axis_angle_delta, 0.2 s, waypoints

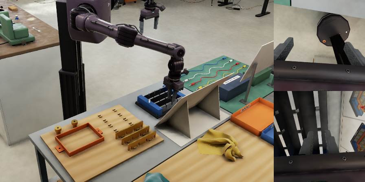R 596 -196 82, 0 0 -100, 83 -56 0, 24. L 387 49 378, 0 1 -100, -51 -86 0, 110. Base. Camera 721 -1591 962, -20 83 -52, 97 26 5

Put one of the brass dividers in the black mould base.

right position: -1.2 -2.0 2.1; rotation: 0.03 0.87 -0.50 0.2; gripper: 2.9
base: 0.0 0.0 0.0
